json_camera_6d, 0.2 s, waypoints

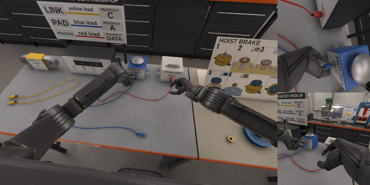R 151 -16 616, -60 27 75, 11 -90 41, 12, tips 13 22 104, 13 56 105, 5 36 62, -9 34 55, -18 32 50. L -29 -91 768, 71 -19 67, 57 -40 -72, 17, tips 13 -19 105, 13 -60 105, 5 -36 61, -8 -34 57, -18 -33 50. Base. Head 7 56. Camera 1487, 0 -56 -83
{"right": {"position": [0.151, -0.016, 0.616], "rotation": [-0.791, -0.330, -0.515, 0.108, -0.904, 0.414], "gripper": 0.012, "thumb": [0.013, 0.022, 0.104], "index": [0.013, 0.056, 0.105], "middle": [0.005, 0.036, 0.062], "ring": [-0.009, 0.034, 0.055], "little": [-0.018, 0.032, 0.050]}, "left": {"position": [-0.029, -0.091, 0.768], "rotation": [-0.406, -0.896, 0.179, 0.571, -0.402, -0.716], "gripper": 0.017, "thumb": [0.013, -0.019, 0.105], "index": [0.013, -0.060, 0.105], "middle": [0.005, -0.036, 0.061], "ring": [-0.008, -0.034, 0.057], "little": [-0.018, -0.033, 0.050]}, "base": [0.000, 0.000, 0.000], "head": [0.119, 0.970]}

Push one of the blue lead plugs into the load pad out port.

{"right": {"position": [0.151, -0.016, 0.616], "rotation": [-0.791, -0.330, -0.514, 0.108, -0.904, 0.414], "gripper": 0.012, "thumb": [0.013, 0.022, 0.104], "index": [0.013, 0.056, 0.105], "middle": [0.005, 0.037, 0.062], "ring": [-0.009, 0.034, 0.055], "little": [-0.018, 0.032, 0.050]}, "left": {"position": [-0.033, -0.090, 0.764], "rotation": [-0.405, -0.896, 0.182, 0.569, -0.402, -0.717], "gripper": 0.015, "thumb": [0.013, -0.020, 0.105], "index": [0.012, -0.059, 0.105], "middle": [0.005, -0.036, 0.063], "ring": [-0.008, -0.034, 0.055], "little": [-0.017, -0.032, 0.050]}, "base": [0.000, 0.000, 0.000], "head": [0.119, 0.970]}
